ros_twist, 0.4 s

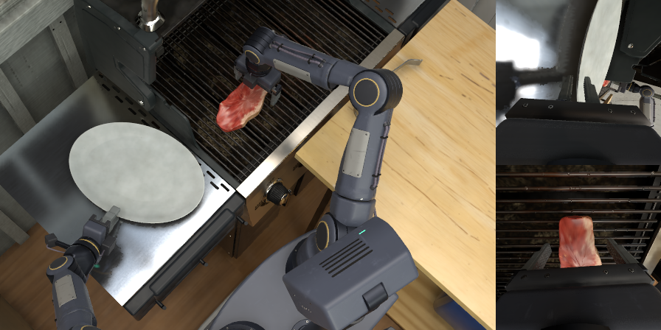R 505 -395 18, 0 -1 -100, -100 -8 0, 110. L 518 112 31, 28 -79 -54, 19 -51 84, 21. Camera 36 254 1605, 20 -28 -94, -73 -68 5

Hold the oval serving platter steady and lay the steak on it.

right_twist: {linear: {x: -0.001, y: -0.001, z: -0.023}, angular: {x: 0.00, y: 0.00, z: 0.00}}
right_gripper: {position: 0.110}
left_twist: {linear: {x: 0.005, y: -0.010, z: -0.009}, angular: {x: 0.00, y: 0.00, z: 0.00}}
left_gripper: {position: 0.021}
